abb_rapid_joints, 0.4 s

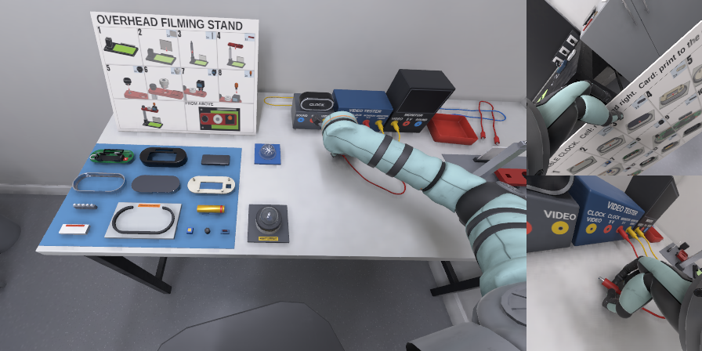R joints 41 56 -38 100 68 -125 167, 527 -374 797, 22 3 -98, 15 -99 0, 2, tips 15 29 89, 15 49 91, 5 37 54. L joints -67 16 47 106 55 -47 56, -128 631 767, 0 -1 -100, 0 -100 1, 0, tips 13 -38 104, 17 -48 105, 3 -48 105. Torso joints 207. Base. Head -14 46. Camera 154 -19 1318, 55 -17 -82, -24 -97 4
T_ROB_R: MoveAbsJ [40.6,55.7,-38.3,100.4,68.0,-124.8,166.7], vmax, fine, tool0;
T_ROB_R: g_MoveTo 1.6;
T_ROB_R: Set_thumb [14.8,28.5,89.2];
T_ROB_R: Set_index [15.3,49.0,91.1];
T_ROB_R: Set_middle [5.3,36.6,53.8];
T_ROB_L: MoveAbsJ [-66.6,15.5,47.5,106.3,55.4,-46.8,55.5], vmax, fine, tool0;
T_ROB_L: g_MoveTo 0.0;
T_ROB_L: Set_thumb [12.5,-38.1,103.7];
T_ROB_L: Set_index [17.1,-47.6,104.6];
T_ROB_L: Set_middle [2.6,-47.8,105.0];
Set_torso [207.5];
Set_base [0.0,0.0,0.0];
Set_head [-14.3,45.7];

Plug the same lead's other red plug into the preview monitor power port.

T_ROB_R: MoveAbsJ [41.7,58.0,-34.4,102.4,76.8,-130.2,169.5], vmax, fine, tool0;
T_ROB_R: g_MoveTo 0.5;
T_ROB_R: Set_thumb [14.8,29.7,89.0];
T_ROB_R: Set_index [15.4,46.5,90.1];
T_ROB_R: Set_middle [5.3,37.5,55.1];
T_ROB_L: MoveAbsJ [-66.7,15.5,47.5,106.5,55.4,-46.9,55.6], vmax, fine, tool0;
T_ROB_L: Set_thumb [17.3,-63.0,89.8];
T_ROB_L: Set_index [16.4,-30.3,96.0];
T_ROB_L: Set_middle [3.7,-38.1,100.1];
Set_base [0.1,0.1,0.0];
